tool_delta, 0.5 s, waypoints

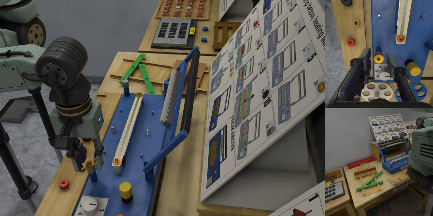R -177 531 467, 0 100 0, 99 0 -15, 32. Base. Camera 660, -2 64 77, 100 4 0

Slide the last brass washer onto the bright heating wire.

R500499501500500500482 B500500500
